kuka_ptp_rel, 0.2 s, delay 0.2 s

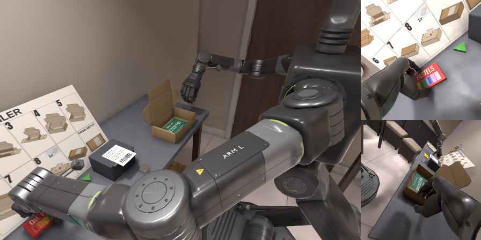R joints 54 48 -48 89 103 -77 -60, 472 -194 899, 0 14 -99, 2 99 14, 29, tips 15 25 124, 21 69 125, 4 69 125, -13 70 122, -27 72 109. L joints 69 60 -79 54 94 -39 -13, 586 526 819, -1 0 -100, -100 4 1, 35, tips 15 -12 124, 15 -79 125, 6 -45 63, -10 -42 56, -22 -42 51. Torso joints 284. Base. Camera 97 631 1364, 40 -74 -55, -88 -48 1

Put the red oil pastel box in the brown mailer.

R: GRIP(29.1)
L: PTP_REL {A1 0.72, A2 1.58, A3 -0.06, A4 2.60, A5 -1.16, A6 -0.73, A7 1.76}
L: GRIP(19.6)
